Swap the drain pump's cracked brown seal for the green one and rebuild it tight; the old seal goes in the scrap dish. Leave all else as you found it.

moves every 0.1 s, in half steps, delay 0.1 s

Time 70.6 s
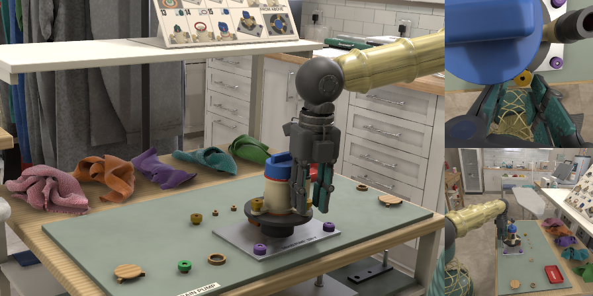C517 R546605512500600500598500519031e662526534

R511500504500418500500e515538521
R512500507500396500500e519550527
R511500511500392500500e516548526
R508500512500394500500e513542522
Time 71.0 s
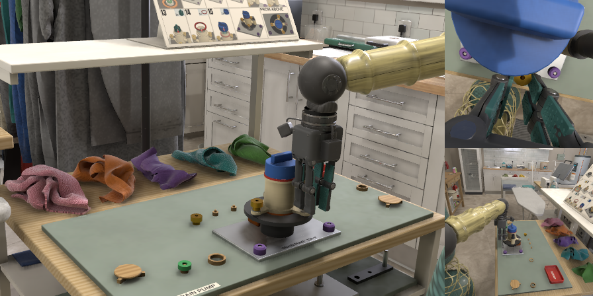C517 R549606513500600500571500570023e666535539

R506500513500398500500e509540521
R503500514500398500500e506536517
R499500514500398500500e502532516
R497500514500412500500e499526513
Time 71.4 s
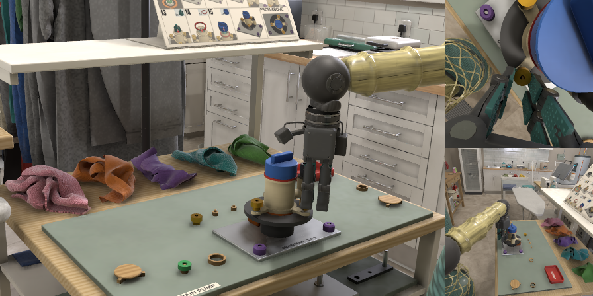C517 R550605516500600500502500600023e667543542

R497500507500450500500
hold
hold
R500500494500542500514
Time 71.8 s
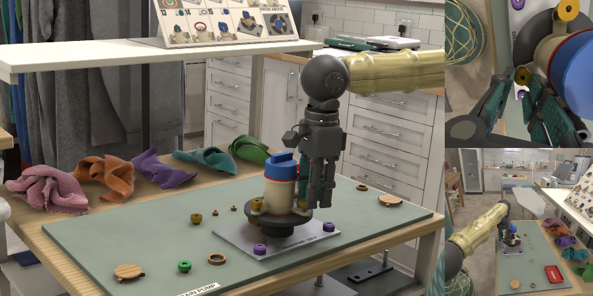C517 R550605518500600500470500596023e667544543

R501500487500584500508e500476489
R498500484500600500500e497472486
R496498483500602500500e493468484
R493500484500602500500e492464482
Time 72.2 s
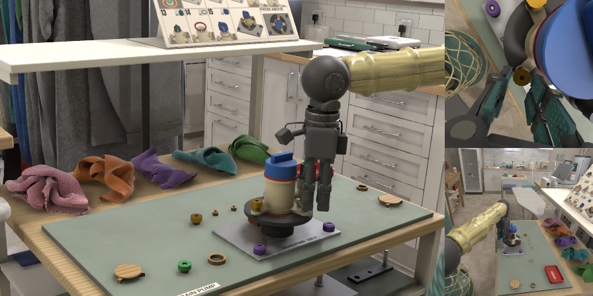C517 R549606515500600500529500596031e666539540

R491498486500600500500e488460480
R489500489500602500500e487458478
R487498490500604500500e485456477
R490498494500586500500e487464480
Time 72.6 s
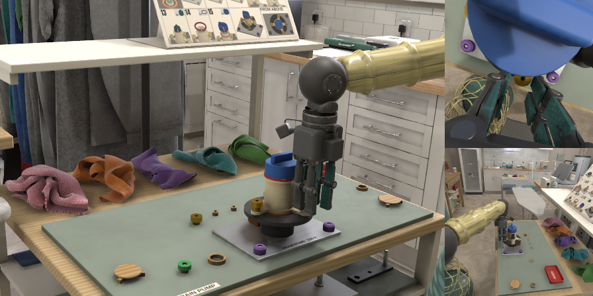C517 R548606513500600500587500549031e664529536

R493500497500560500484e491476486
R500500500500502500500e502502501
R509500504500438500500e513530516
R514500508500402500500e518544524
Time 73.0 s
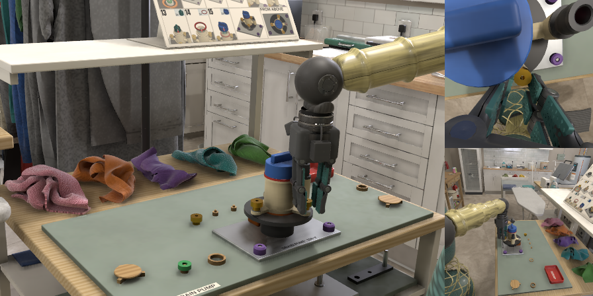C517 R547606512500600500596500529023e664529536

R513498510500394500500e518546524
R513498511500394500500e516546524
R509498514500396500504e512540520
R507498516500398500500e508536518
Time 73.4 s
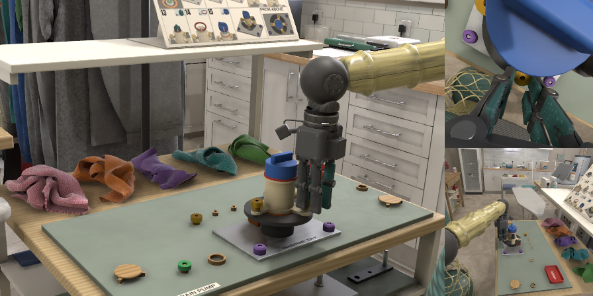C517 R549606514500600500548500588022e667539540

R502500516500398500500e504534517
R501500513500412500500e504526512
R498500510502436501500e501518509
R499500502502484501514e499506502
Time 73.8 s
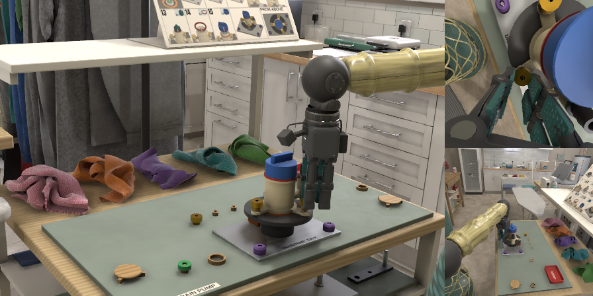C517 R550606517500600500482500598022e667544543

R500500494500546500509
R500498485500588500500
R498498482500600500500e495468485
R494498483500600500500e491468486
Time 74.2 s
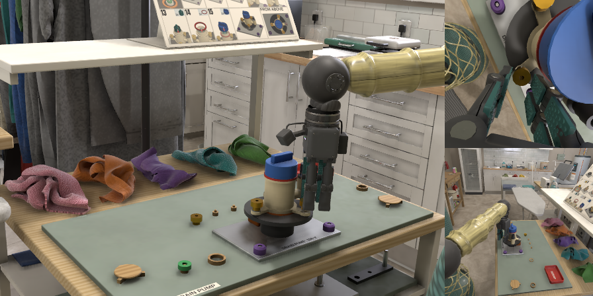C517 R550606516500600500520500598031e667539541

R492498486500600500500e488464482
R490500487500602500500e487460480
R487498489500604500500e485456477
R486498492500598500500e484458476
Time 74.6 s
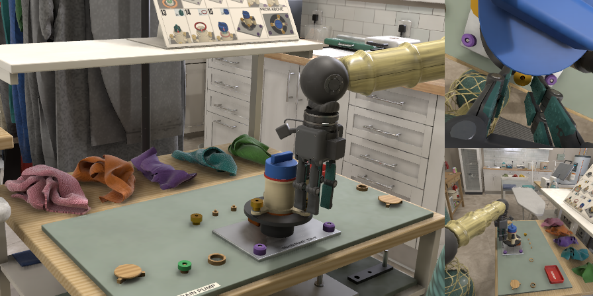C517 R548606513500600500582500557031e664531536

R489498496500574500500e488468482
R494498498500534500484
R504498501500468500500
R513500505500416500500e517542522
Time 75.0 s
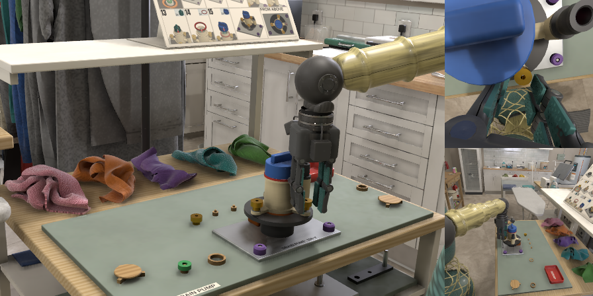C517 R546605512500600500598500521024e663527535

R513500510500396500500e519552527
R510500513500394500500e516548526
R508500514500396500500e513542522
R505502515500396500504e510538519
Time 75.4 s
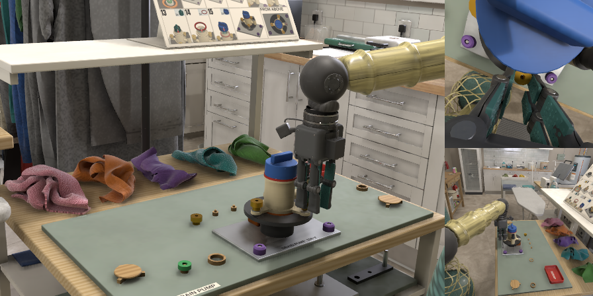C517 R549605514500600500557500582022e666538540

R502502516500396500500e506534517
R499502514500402500500e502532516
R497502512500424500500e499524513
R498502506502456501515
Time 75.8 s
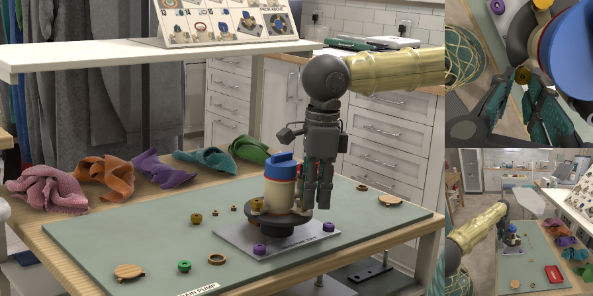C517 R550605517500600500487500599022e667544543

R499502497502514501509
R501500487500570500500
R500498485500596500500e499474487
R495498485500602500500e494472487
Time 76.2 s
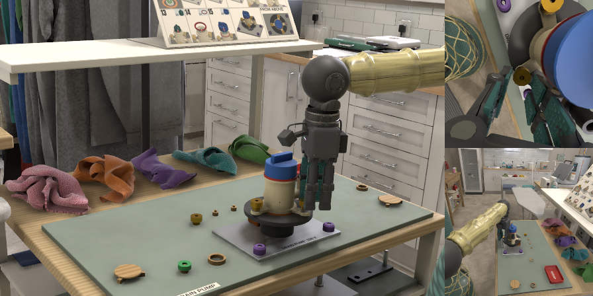C517 R550606516500600500510500600031e667541541

R492500486500602500500e491466484
R491498486500604500500e491460479
R490498487500606500500e487458478
R487498490500606500500e485454477
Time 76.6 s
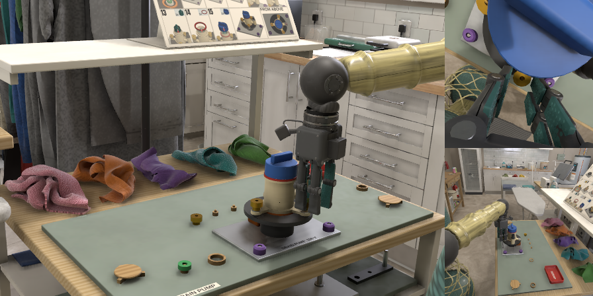C517 R548605513500600500577500564031e665532537

R485498494500598500500e484456476
R491500496500562500500
hold
R500500500
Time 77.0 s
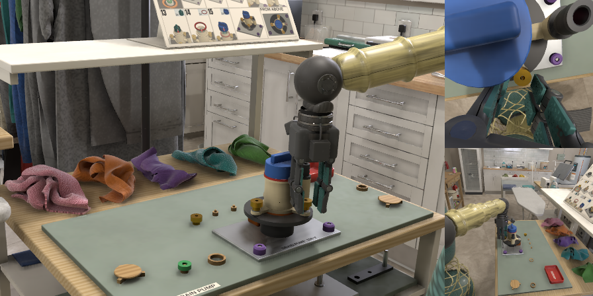C517 R546605512500600500599500512031e662526534

hold
hold
hold
R506500500500456500484
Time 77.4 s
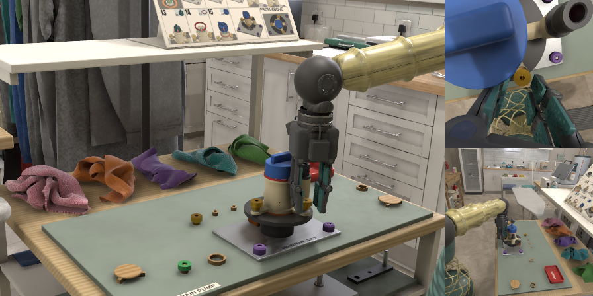C517 R546605512500600500599500512031e662526534

R512500503500412500500e516540524
R515500506500396500500e519552529
R512500509500396500500e516548526
R508500512500396500500e513542520
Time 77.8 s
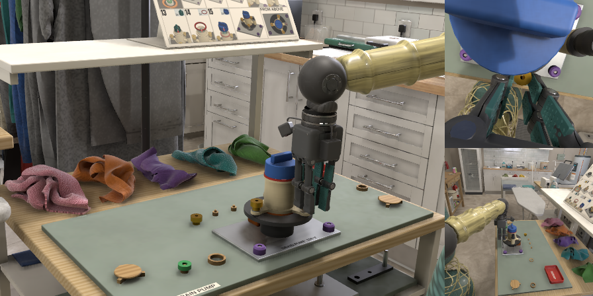C517 R548605513500600500574500567023e666535539

R508500514500398500500e510538519
R503500514500398500500e506534517
R501498513500400500500e503530514
R500498511500420500500e500524511
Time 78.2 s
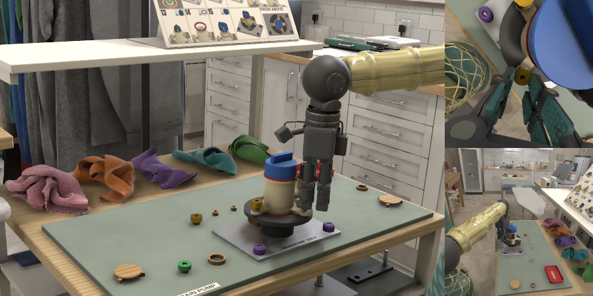C517 R550605516500600500506500600023e667543542

R500498506502448501514
R501500498502504501508
R500500489500562500500
R498500484500594500500e496474488
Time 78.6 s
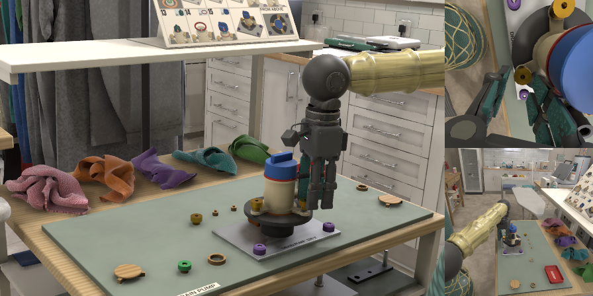C517 R550605517500600500488500599031e667542542

R498498484500602500500e494472487
R495500485500602500500e491466484
R491500486500604500500e488460480
R488500487500606500500e487458480
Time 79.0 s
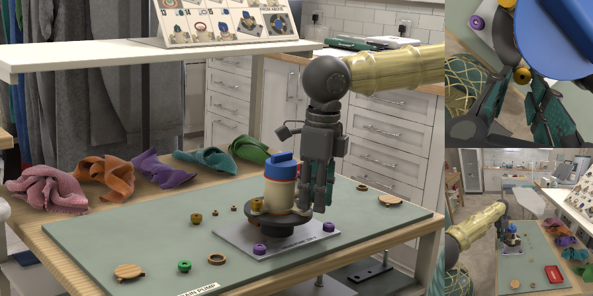C517 R549606514500600500560500580031e666535539

R487498490500606500500e485456477
R488498493500588500500e487462480
R489498496500562500485
R497498501500508500500
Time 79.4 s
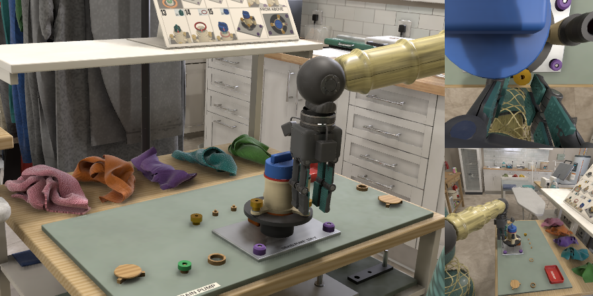C517 R547605512500600500597500523031e662527534

R507500503499444502500e513528516
R514500508499406502500e520548525
R513500510500394500500e518548524
R513500511501392498493e513546522
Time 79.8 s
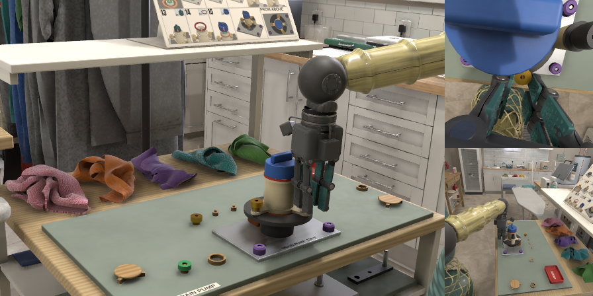C517 R548605513499600500580501560022e666534538

R510500513501394498504e509542521
R506502513501398498500e505536519
R503502514500400500500e502532516
R501502513500410500500e502524512
